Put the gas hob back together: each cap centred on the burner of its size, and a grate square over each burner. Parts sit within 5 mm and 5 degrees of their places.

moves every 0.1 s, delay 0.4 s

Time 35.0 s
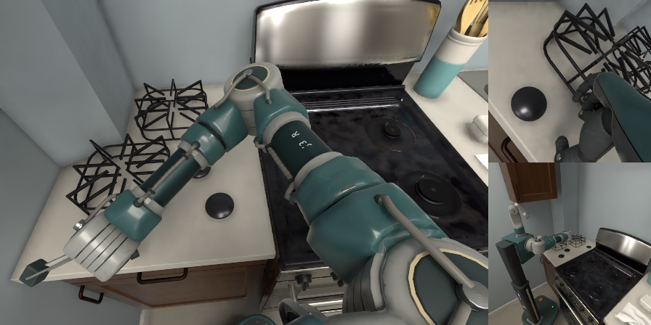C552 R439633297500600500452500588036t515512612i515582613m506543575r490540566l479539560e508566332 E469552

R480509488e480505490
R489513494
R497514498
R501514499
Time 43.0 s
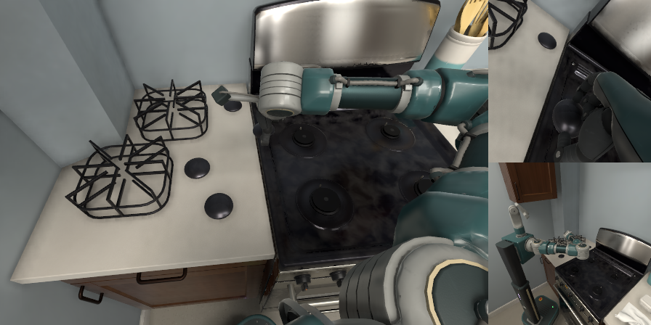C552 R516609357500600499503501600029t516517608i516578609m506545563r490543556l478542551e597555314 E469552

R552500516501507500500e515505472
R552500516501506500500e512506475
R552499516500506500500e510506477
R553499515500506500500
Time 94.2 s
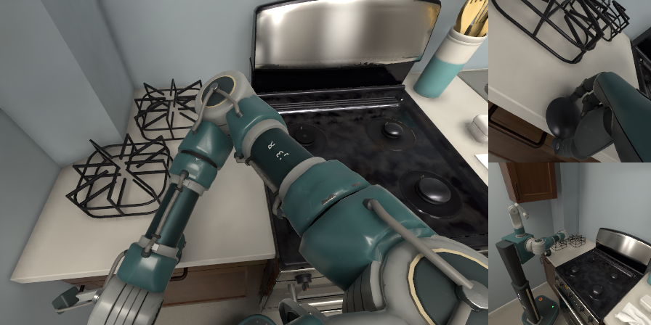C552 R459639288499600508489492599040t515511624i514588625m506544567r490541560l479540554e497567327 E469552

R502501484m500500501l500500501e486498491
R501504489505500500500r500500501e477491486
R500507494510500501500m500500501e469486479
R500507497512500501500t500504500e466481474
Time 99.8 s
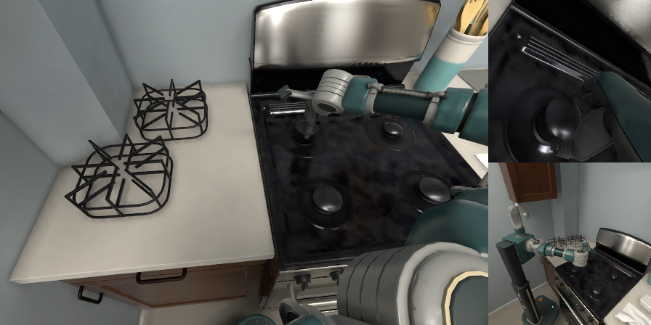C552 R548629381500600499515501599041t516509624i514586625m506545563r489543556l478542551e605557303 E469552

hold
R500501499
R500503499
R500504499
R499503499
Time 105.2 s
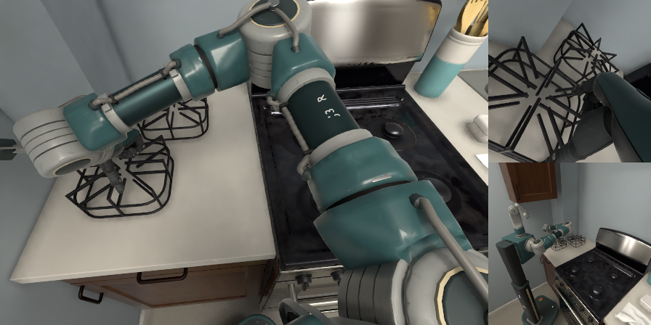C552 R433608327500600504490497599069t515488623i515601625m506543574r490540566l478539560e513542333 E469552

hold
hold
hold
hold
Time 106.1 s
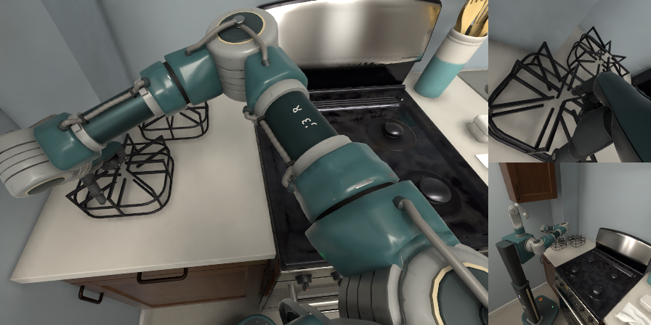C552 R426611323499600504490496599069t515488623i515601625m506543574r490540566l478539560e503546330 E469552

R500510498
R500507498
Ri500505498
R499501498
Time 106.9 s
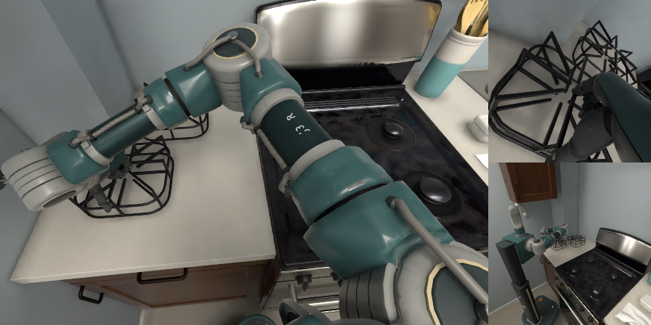C552 R426619322499600504490496599070t515488623i515603625m506543574r490540566l478539560e501551330 E469552

Rt500508501i500489502
Rt501523501i501468504m500500497r500500498l501500498
Rt503540496i503449500r500500497
Rt503548493i503448497m500500497l501500497
Rt503551492i503451496m500500497r500500497l501500497
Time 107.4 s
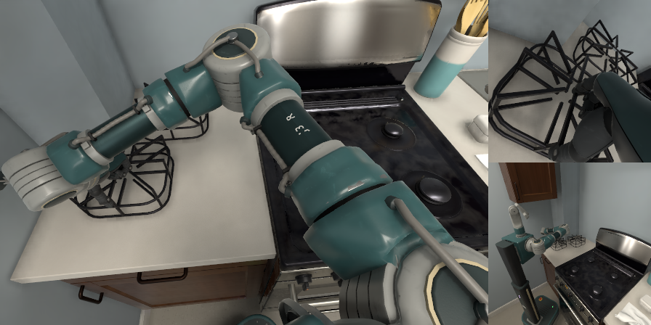C552 R426619322499600504490496599058t515501624i515604624m506543574r490540566l478539560e501551330 E469552

Rm500500497r500500497
Rm500500497r500500497l500500498
Rt504550492i503453496m500500497r500500497l500500498
hold
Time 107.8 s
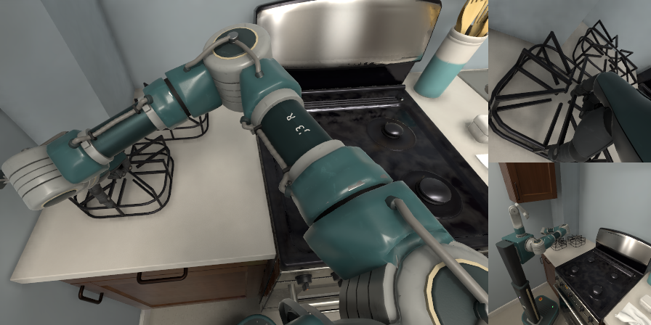C552 R426619322499600504490496599056t515499624i515597626m506544571r490540564l479539557e501551330 E469552

Rm500500497r500501497l500501498
hold
hold
Rm500501498r500501499l500501498
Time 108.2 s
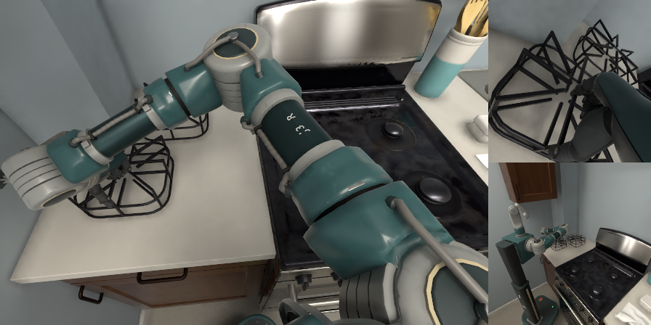C552 R426619322500600504490496599056t515499625i516597626m506544568r490540560l479539555e501551330 E469552

hold
R499500499
Rr499501499l500501500
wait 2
R499495499
R500490499e499492499
R501484499
R503480498
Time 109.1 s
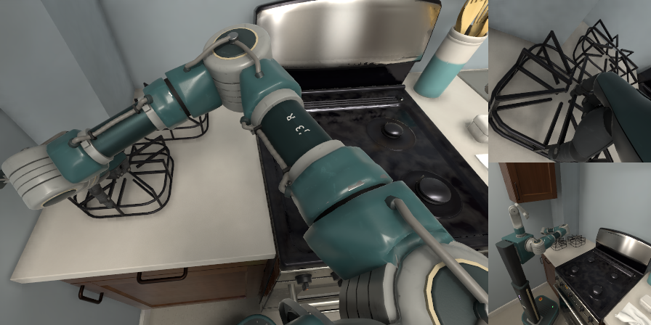C552 R426619322500600504490496599056t515500624i516597626m506545563r490542556l478542551e501551330 E469552

R508477498
R514477499
R526481499501502500500
R537488499501505500500e527492508
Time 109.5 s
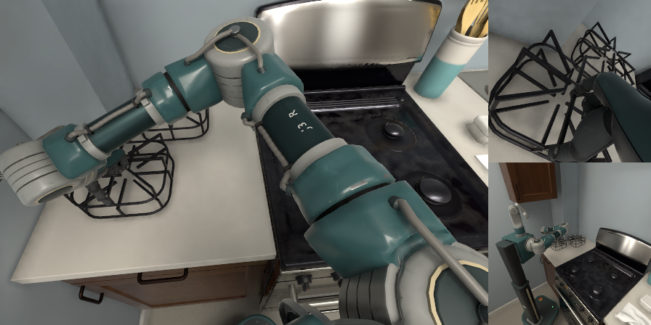C552 R426616322500600503490497599056t515500625i517597626m506545563r489542556l478542551e502549330 E469552

R545492499501508500500e530494508
R548496500501510499500e532496508
R549498501501510499500e532490505
R550499503501511499500e535483503
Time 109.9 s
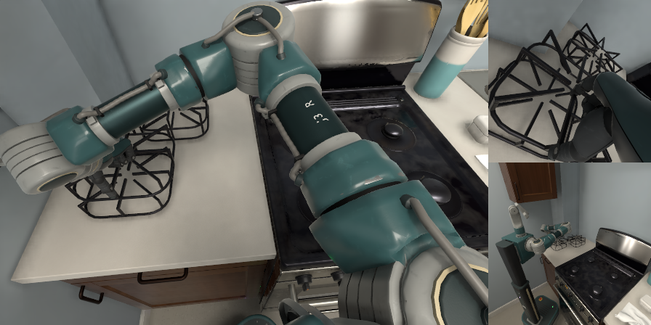C552 R435608322499600504492496600056t515499625i517597626m506545563r489542556l478542551e508544332 E469552

R550499506501511500500t505550492i501453496r500501499e538488502
R550500508501512499500e540494502
R550500511501512499500e540489498
R548499512501512499500e541489496
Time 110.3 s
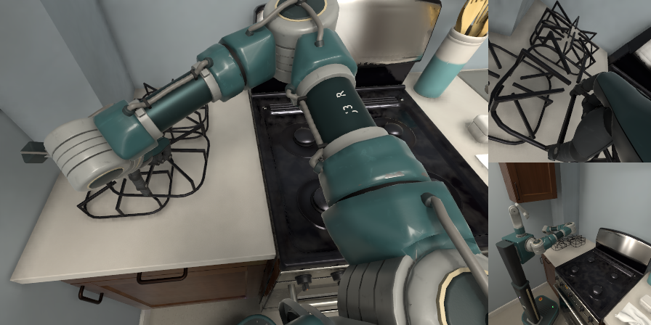C552 R454607324500600504505496600056t515500625i517597626m506545563r489542556l478542551e521541335 E469552

R547498514501513499500e546496496
R547499516500513499500e548504494
R547498518501513499500t501550492e549505491
R548497517501513499500e548505487
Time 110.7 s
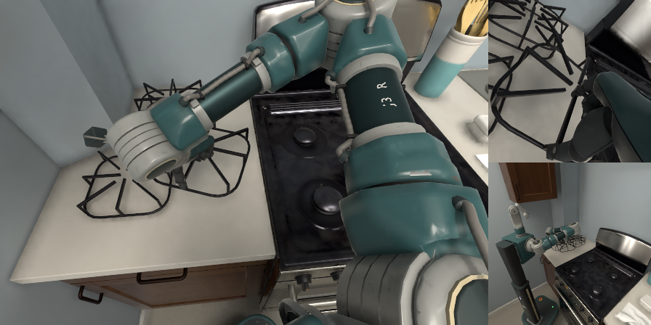C552 R475607328501600504522496598056t517499625i514596626m506545563r490543556l478542551e538537336 E469552

R547497517501514499500e547507485
R546496518501514499500e546509483
R545498519501514499500t500550492e544510481
R545499519501513499500e541512479
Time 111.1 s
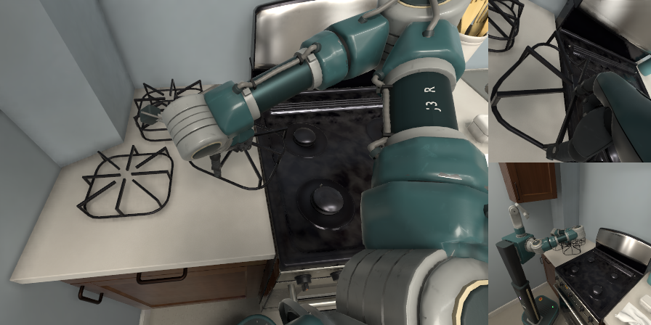C552 R495607336501600504540496592056t517499625i514596626m506545563r490543556l478542551e557537333 E469552

R545499518501513499500e537514478
R545498519502514499500e537516477
R546498519502514499500
R546499519501514499500
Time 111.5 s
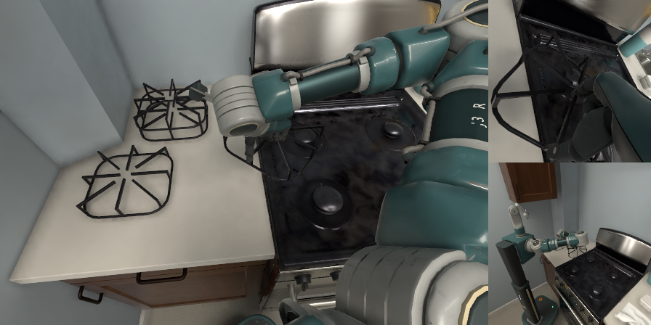C552 R514607345502600503557497582056t516499625i514597626m506545563r490543556l478542551e577540327 E469552

R546499519501514499500
R546499519501514499500
R546499519501513499500
R546498519501513499500
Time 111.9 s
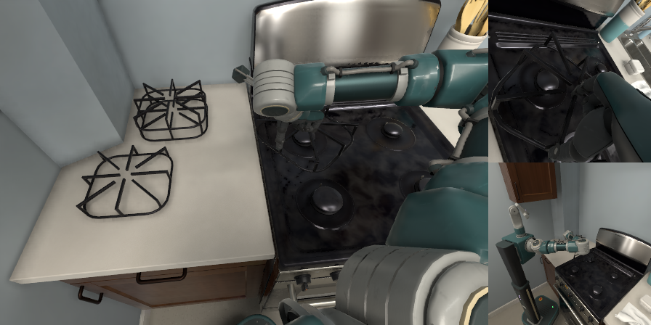C552 R533607354503600502572496569056t515499624i514597626m506545563r490543556l478542551e592547317 E469552

R545497519501513499500
R545497520501512499500
R544497520501512499500
R545497520501512498500
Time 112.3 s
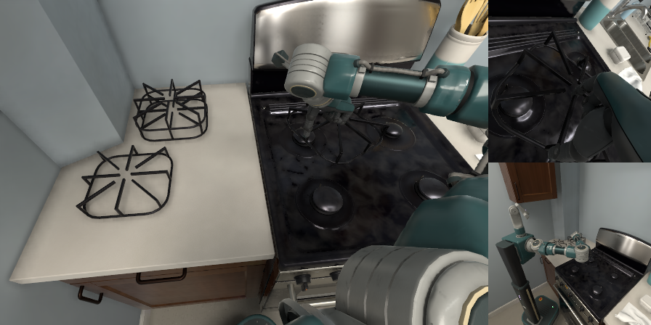C552 R553607363503600502584497554056t514499624i514597626m506545563r490543556l478542551e601553308 E469552

R546498520501512498500
R547499520501511499500
R547500519501511499500
R545501518501510499500
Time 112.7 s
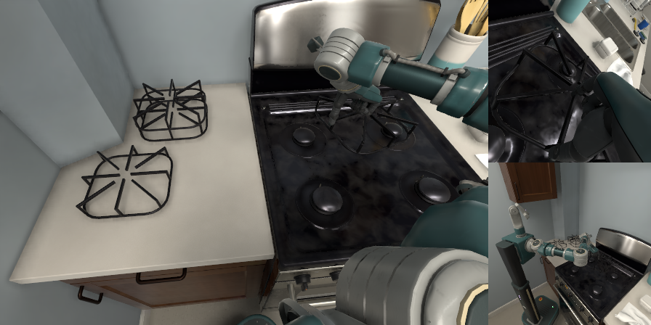C552 R572607372503600501593497538056t514499624i514597626m506545563r490543556l478542551e605555303 E469552

R539504517501509498500
R533509514501507498500
R523512510501505499500
R514515506501503499500t501550492
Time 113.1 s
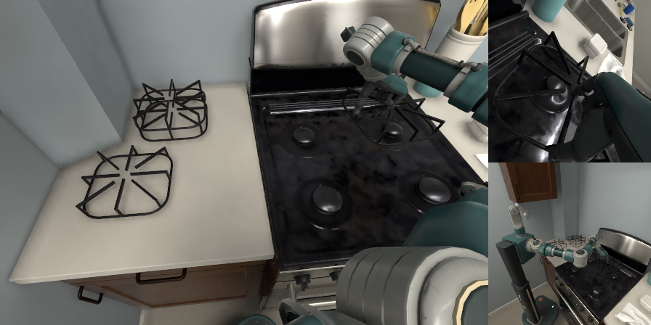C552 R592608381503600500598497522056t514500624i514597626m506545563r490543556l478542551e606556302 E469552

R506516503
R503517501501501498500
R501517499
R500517498t505550492
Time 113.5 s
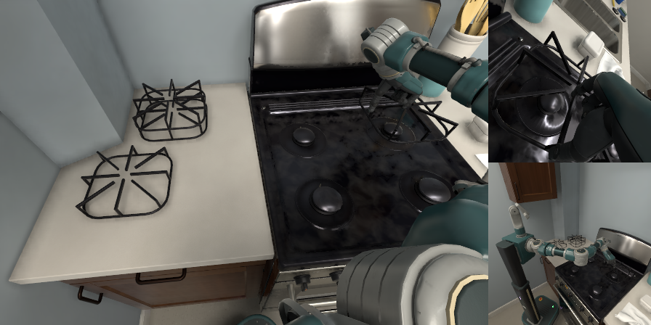C552 R604613387503600500599497512056t514500624i514597626m506545563r490543556l478542551e604556304 E469552

R499515498
R499510498
R499504497
hold
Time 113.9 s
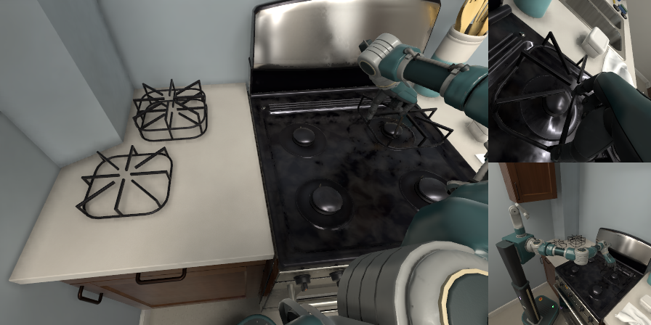C552 R606621388504600500599496511056t511500624i514597626m506545563r490543556l478542551e603556306 E469552

hold
hold
hold
R499498499t506550492
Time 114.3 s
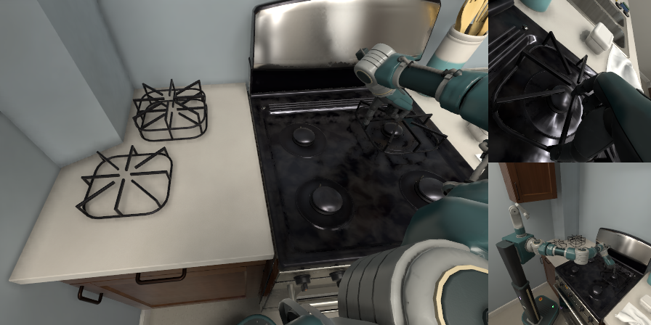C552 R606625388504600500599496511056t512500624i514597626m506545563r490543556l478542551e602556306 E469552

R499501499
R499505499500501499500
R500508498500502499500
R500509499e495498506
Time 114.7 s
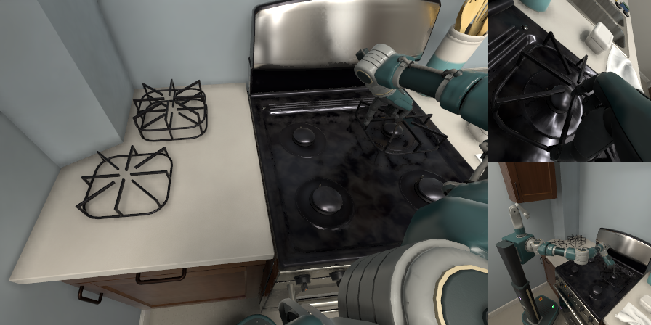C552 R606625388504600500599496511056t512500624i514597626m506545563r490543556l478542551e602556306 E469552

R499507499e495497506
R499504499
R499502498t503543495i503462499m500501499
Rt502534498i502471501l500500499
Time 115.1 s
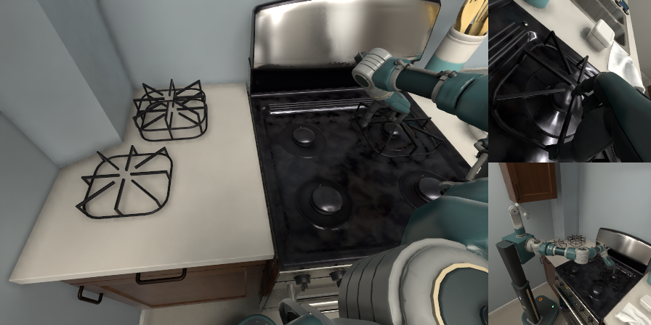C552 R606629388504600500599496509056t514500624i514597626m506545563r490543556l478542551e601556308 E469552

R499499498t501517501i501486502
Rt500501500i499500500m500499501l500500501
Rt500499500i499500500l500500501
Rt500499500i499501500
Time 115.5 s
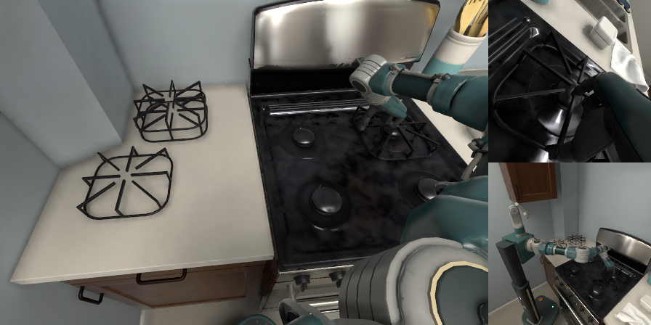C552 R606632388504600500599496509056t514499624i515597626m506545563r490543556l478542551e600557309 E469552

hold
hold
Rt500499500i500501500
Rt500498500
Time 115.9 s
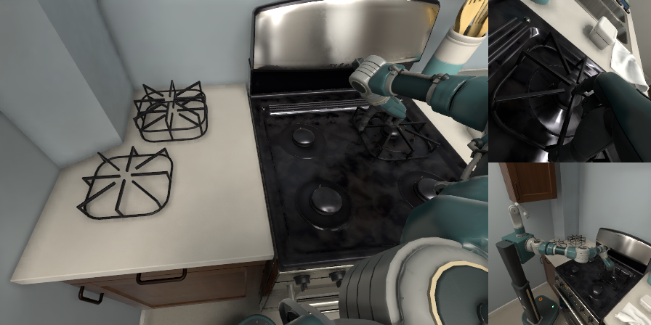C552 R606632388505600500599495509061t514496624i514600625m506544563r490543556l477542551e600557309 E469552

hold
hold
hold
Rt500501500
Ri500499500
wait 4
R500498498
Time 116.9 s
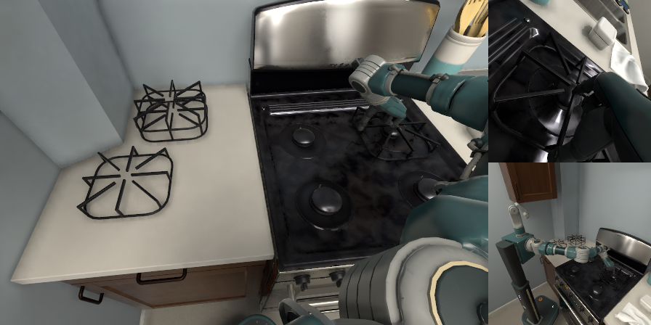C552 R606632388505600500599495509062t514495624i514601625m506544563r490543556l477542551e600557309 E469552

hold
R500498498t500499500r500500501
Rt500497500m500499503r500499502l501499502
Rt501497500m500500506r500498506
R499497498m500500506r500499505l501498505
R499491499i501500500m500500506r500499503l501499503
R500482499m500499505r500500502l501498504
R500469499500497500500r500500502l501499503
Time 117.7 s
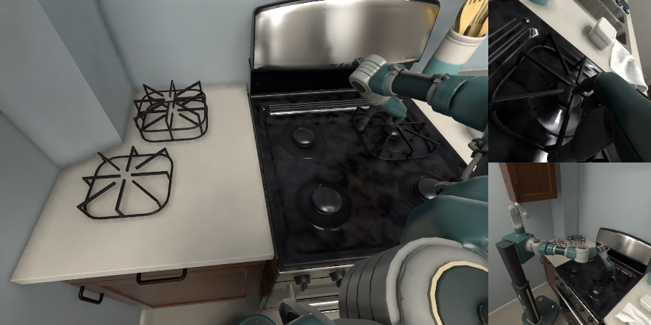C552 R606632388505600500599495510063t514494624i514601625m506544564r490543557l477542552e600557309 E469552

R497458498500493500500t500499500i500501500m500500502r500500502
R486455499500489500500r500500502l500500502
R472459500500487500500i500501500r500500502
R458473500500486500500m500500501
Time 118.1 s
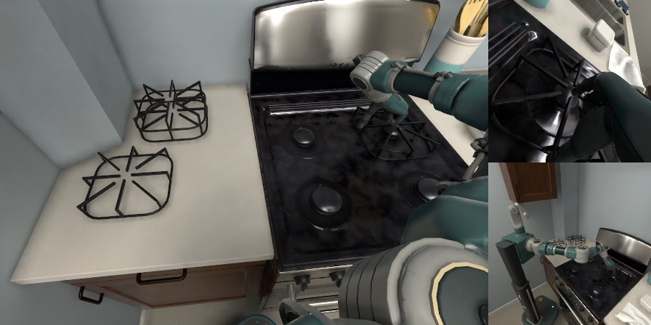C552 R606628388505600500599495509065t515492624i515601625m506543572r490541562l478540556e601556308 E469552

R449487500500486500500t500499500i500501500r500499501
R444496499500485500500r500499501
R443498498500484500500i500501500
R443498498500483500500
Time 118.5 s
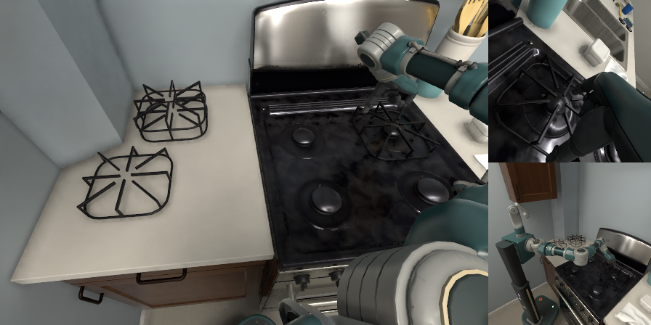C552 R600611389505600501597495523066t515491624i515602625m506543574r490541565l478539559e604556304 E469552

R444498499500483501500t500499500
R443498500500483501500i500501500
R443499500500483501500e481488517
R443500499499482500500t500499500i500501500e480485518
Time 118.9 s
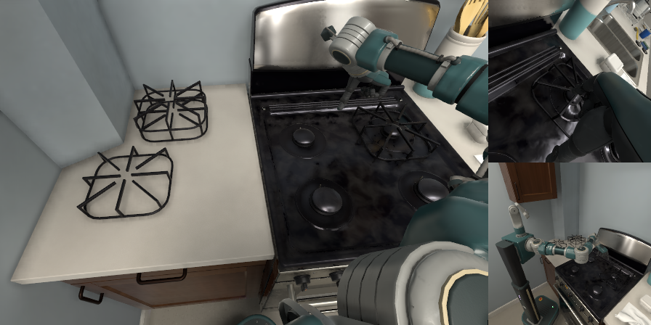C552 R578608388505600502590495544067t515491624i515603625m506543574r490540566l478539559e602555308 E469552

R444498499500482500500e480488517
R444500498500482500500e479493517
R444499500500482501500t500499500i500502500e476493518
R443500500500482501500e474494518
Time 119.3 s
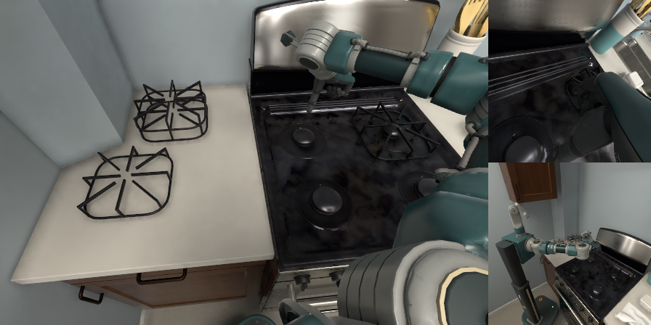C552 R555608388504600503576495565068t515490624i515604624m506543574r490540566l478539559e595552314 E469552

R443500501500482501500e473493517
R443500500500482500500
R444499499500483500500
R443498499500483501500
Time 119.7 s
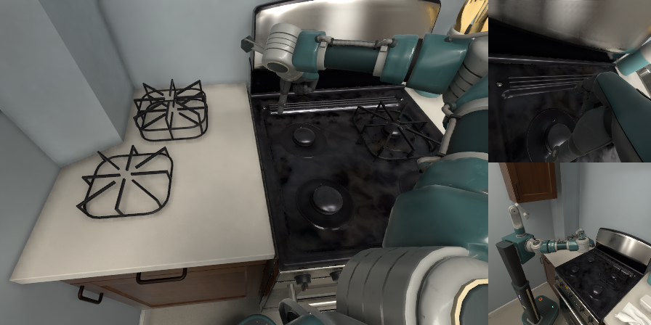C552 R531607388503600503557495582070t515489623i515605624m506543574r490540566l478539559e586547322 E469552

R443497500501483501500e468495513
R443497500501484500500
R443498500500485500500
R444499500500485501500
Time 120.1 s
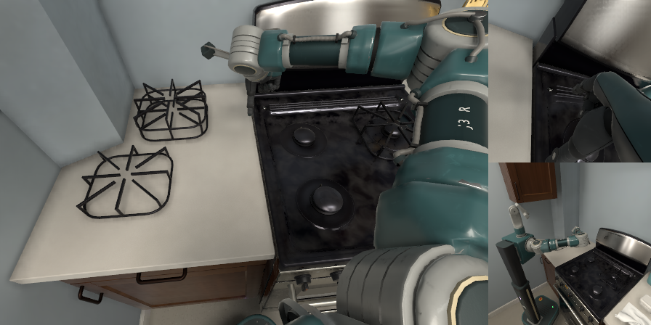C552 R508607388502600503534496594071t515488623i515604624m506543574r490540566l478539559e573544329 E469552

R445498500500486501500e462499508
R444499498501487501500e458499507
R443500498501488501500e457502505
R445503498501492500500e454506503
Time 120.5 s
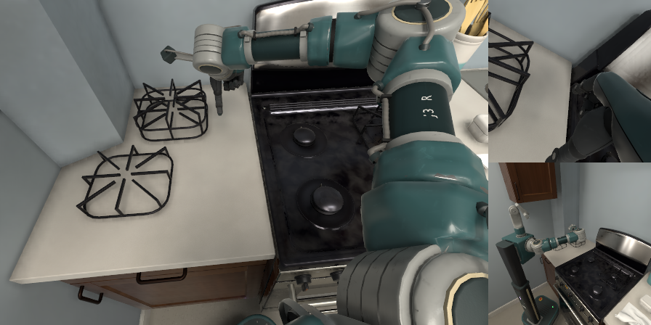C552 R484607389502600504511496599071t515488623i515604624m506543574r490540566l478539559e558542334 E469552

R450506499e453509501
R463509499500499501500e463510500
R479511499
R492507499
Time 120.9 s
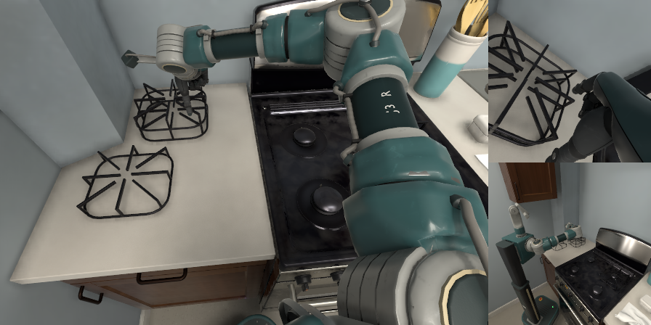C552 R460607388500600504492496600071t515488623i515604624m506543574r490540566l478539559e541542337 E469552

R498502498
R500499498501500500500
R500499498
hold
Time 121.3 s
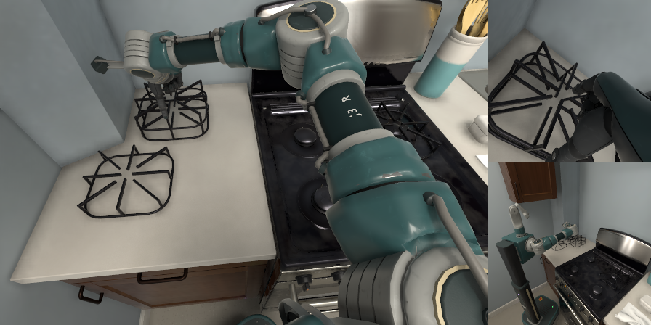C552 R445610388500600504489496599071t515488623i515604624m506543574r490540566l478539559e527545337 E469552

hold
R499506499
R499512499
R499514499
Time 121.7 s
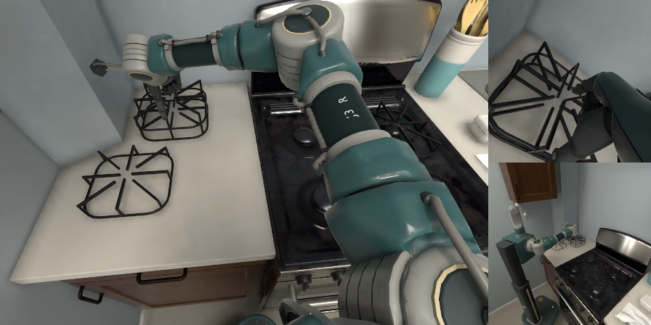C552 R444611388500600504489496599071t515488623i515604624m506543574r490540566l478539559e526546337 E469552

R499512499
R499511498
R499509498
R500506499
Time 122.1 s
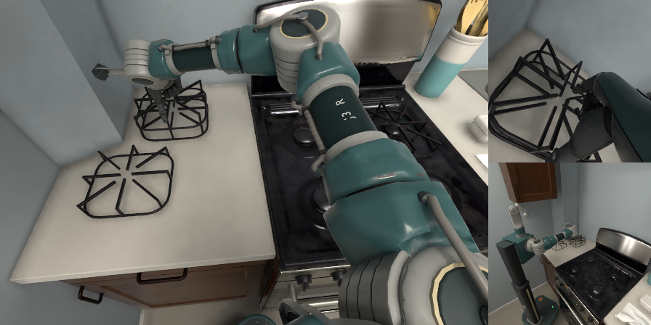C552 R444614388500600504489496599071t515488623i515604624m506543574r490540566l478539559e525547337 E469552

R500503499
hold
hold
R500499498t501507501i500497501
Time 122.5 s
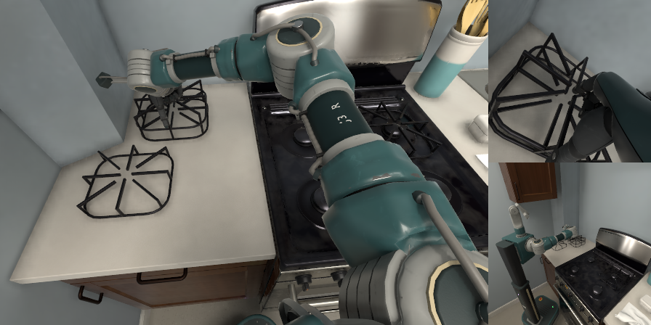C552 R443619388500600504489496599071t515488623i515604624m506543574r490540566l478539559e524550337 E469552

Rt501513501i500492501
R500499498t500515501i500488501
Rt500513500i499500500
Rt500517502i500486503m500500498r500500499l501500499
Rt501533500i501466503m500500497r500500497l501500498
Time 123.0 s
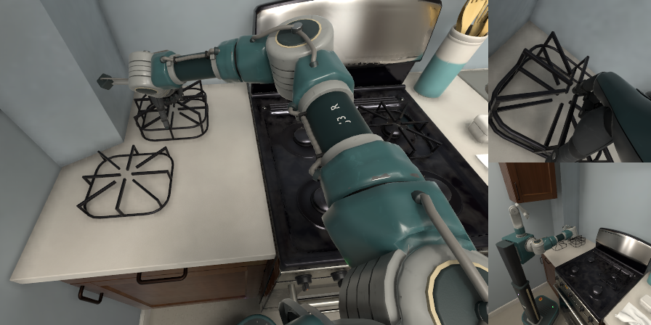C552 R443619388500600504489496599069t515489623i515604624m506543574r490540566l478539559e524551337 E469552

Rt502545495i503446498m500500497l501500497
Rt502548494i503449498m500500497r500500497
Rt503549493m500500497r500500497l501500497
Ri504455497m500500497
